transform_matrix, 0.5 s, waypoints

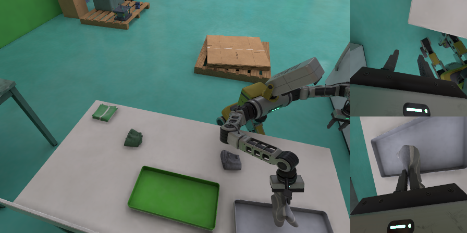R 550 -408 978, 42 3 -91, -53 -81 -27, 8. L 370 221 912, 0 0 -100, -69 -73 0, 50. Base. Camera 612 -948 1822, -60 30 -74, 45 89 0
right matrix: 0.739 -0.527 0.419 0.550 -0.591 -0.807 0.028 -0.408 0.324 -0.268 -0.907 0.978; gripper: 0.008
left matrix: 0.727 -0.687 0.001 0.370 -0.687 -0.727 0.000 0.221 0.001 0.000 -1.000 0.912; gripper: 0.050
base: 0.000 0.000 0.000

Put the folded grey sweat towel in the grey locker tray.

right matrix: 0.740 -0.516 0.431 0.556 -0.583 -0.812 0.029 -0.422 0.335 -0.273 -0.902 0.979; gripper: 0.004
left matrix: 0.726 -0.687 0.001 0.369 -0.687 -0.726 0.000 0.221 0.001 -0.001 -1.000 0.912
